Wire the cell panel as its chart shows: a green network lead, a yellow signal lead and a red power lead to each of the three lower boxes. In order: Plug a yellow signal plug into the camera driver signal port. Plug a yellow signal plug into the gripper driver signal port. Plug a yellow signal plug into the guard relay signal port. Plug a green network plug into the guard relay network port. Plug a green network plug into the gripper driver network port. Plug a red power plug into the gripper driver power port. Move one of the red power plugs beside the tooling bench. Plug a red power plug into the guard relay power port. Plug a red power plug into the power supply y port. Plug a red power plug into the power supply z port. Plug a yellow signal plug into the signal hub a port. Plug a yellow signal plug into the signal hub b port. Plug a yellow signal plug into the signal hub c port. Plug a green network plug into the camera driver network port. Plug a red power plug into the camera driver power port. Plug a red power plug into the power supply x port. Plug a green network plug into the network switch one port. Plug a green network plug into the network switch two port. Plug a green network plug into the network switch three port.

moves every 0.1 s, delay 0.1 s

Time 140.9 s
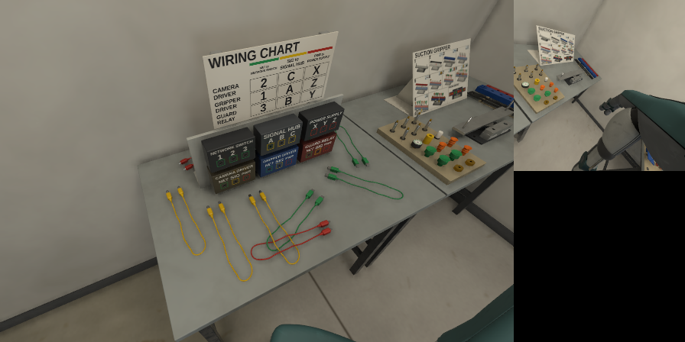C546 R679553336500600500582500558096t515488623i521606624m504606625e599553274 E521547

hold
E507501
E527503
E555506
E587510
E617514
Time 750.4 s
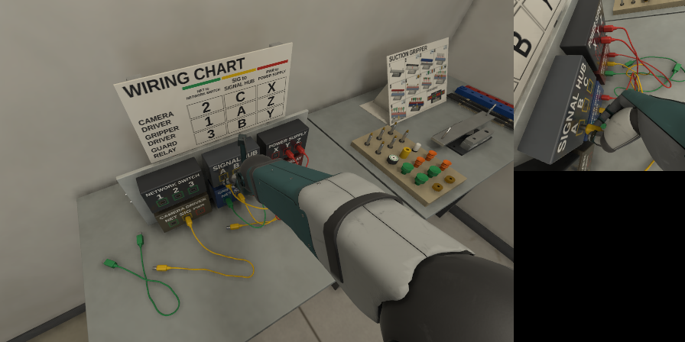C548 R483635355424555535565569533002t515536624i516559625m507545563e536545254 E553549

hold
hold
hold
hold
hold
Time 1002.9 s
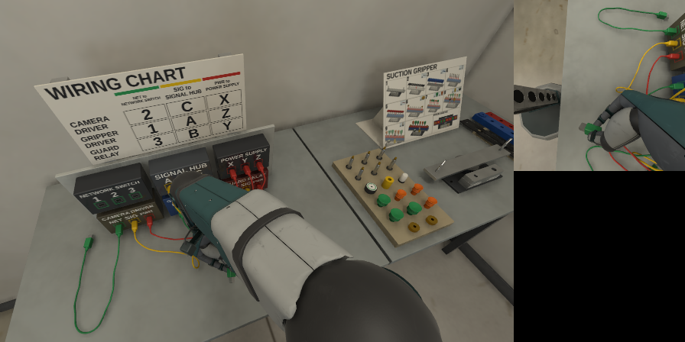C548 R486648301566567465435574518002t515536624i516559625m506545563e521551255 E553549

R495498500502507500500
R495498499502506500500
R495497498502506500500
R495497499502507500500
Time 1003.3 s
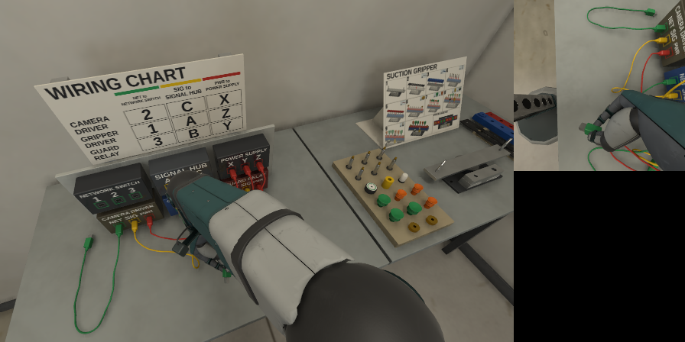C548 R484647300563568461437573526002t515536624i516559625m506545563e521551254 E553549

R495498499502507500500
R495498499502506500500
R495498499502506500500
R495498500502507500500
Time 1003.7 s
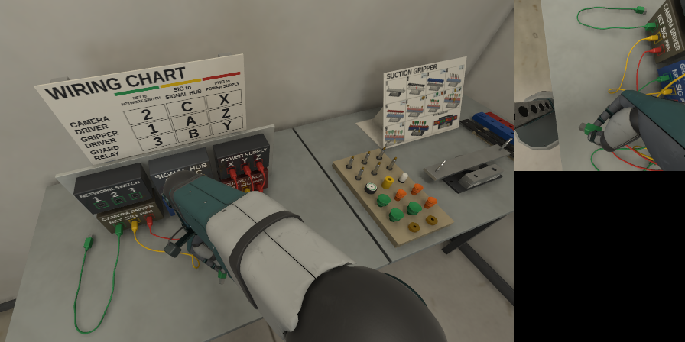C548 R481646300559569457440573534002t515536624i516559625m506545563e521550254 E553549

R496498500502507500500
R496498500502507501500
R495498500502507501500
R495498499502507500500
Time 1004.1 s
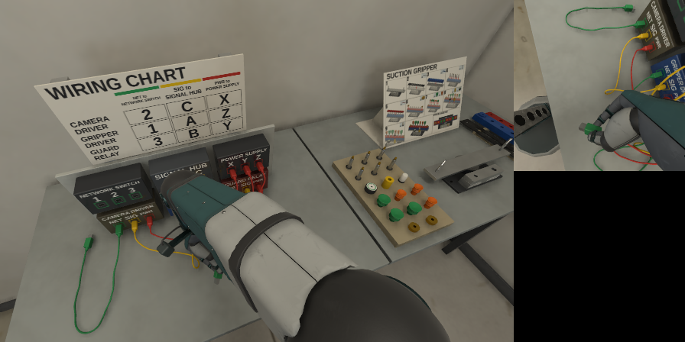C548 R479645300554570454444571543002t515536624i516559625m506545563e521550253 E553549

R495498499502507500500
R495498499502507500500
R495498500502506500500
R495499500502506500500
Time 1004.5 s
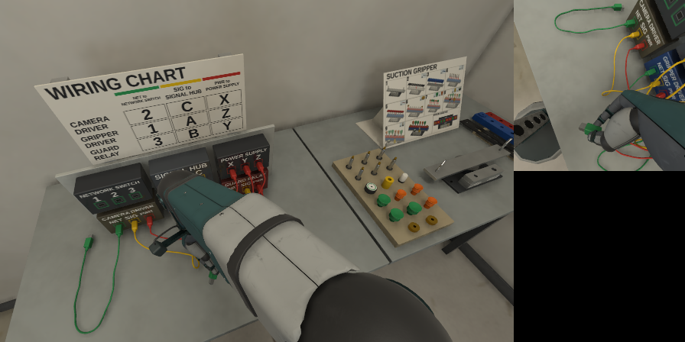C548 R477645299549571450449570550002t515536624i516559625m506545563e521549252 E553549

R495499500502506500500
R495499500502507500500
R495498500502507500500
R495498500501506500500
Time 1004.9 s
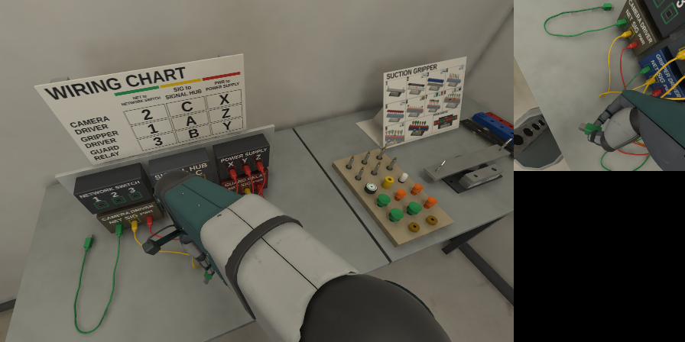C548 R474644299544573447454568556002t515536624i516559625m506545563e521549252 E553549

R495498500501506500500
R495499500501506500500
R495499500502506501500
R495499500502506501500
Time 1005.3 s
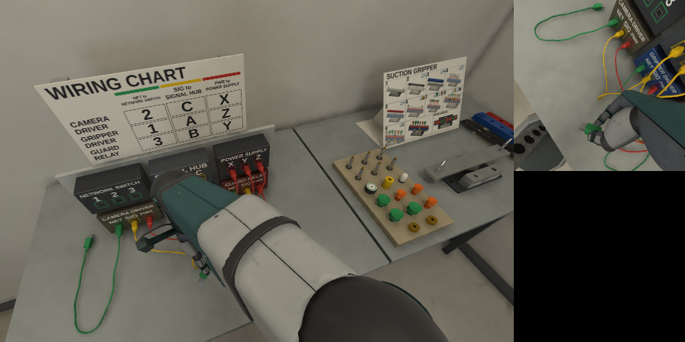C548 R472644299539574445459568561002t515536624i516559625m506545563e520549252 E553549

R495498500501506500500
R495498500501506500500
R495499500501506500500
R496499500501506500500
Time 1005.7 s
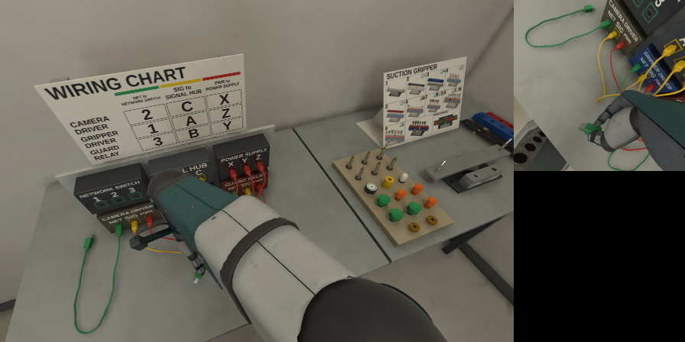C548 R470643299534575443464566566002t515536624i516559625m506545563e520549251 E553549

R495498501501506500500
R495498501501506501500
R495498500501506501500
R495498500501506500500
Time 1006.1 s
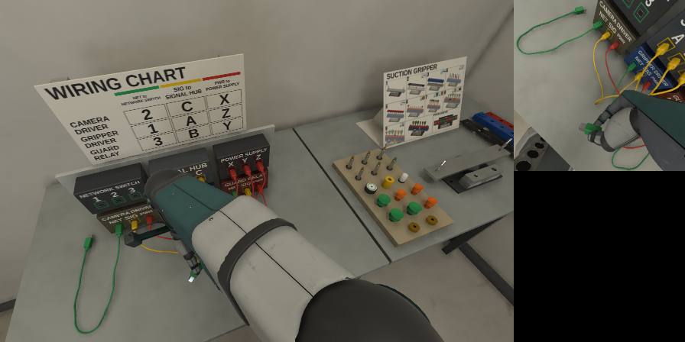C548 R467643299528576442469565570002t515536624i516559625m506545563e520549251 E553549

R495498501501505500500
R495499501501505500500
R495499500501506501500
R495499500501506501500
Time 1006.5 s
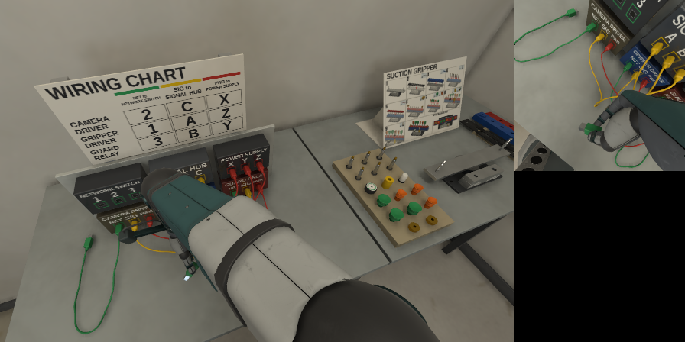C548 R465642300523577440475564573002t515536624i516559625m506545563e519549251 E553549

R495499501501505500500
R495499501501505500500
R495500501501505500500
R495499501501505501500
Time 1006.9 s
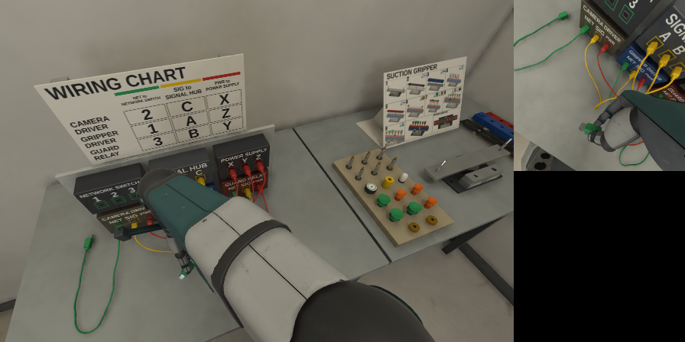C548 R463642300518578440480563575002t515536624i516559625m506545563e519550251 E553549

R495500501501506500500
R495499501501506500500
R494499500501505500500
R494499500501505500500
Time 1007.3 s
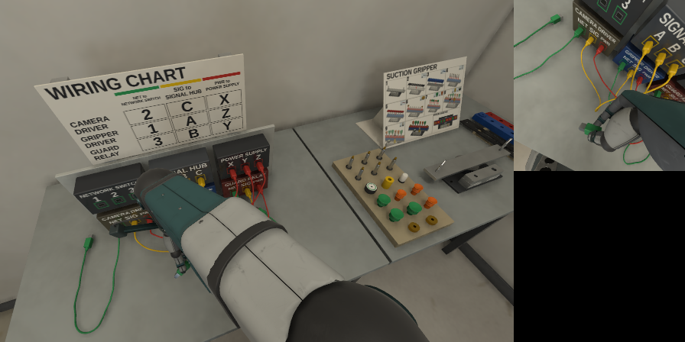C548 R460642300513578439486562577002t515536624i516559625m506545563e518550251 E553549

R495499501501505500500
R495499501501505500500
R495499500501505500500
R495500500501505500500
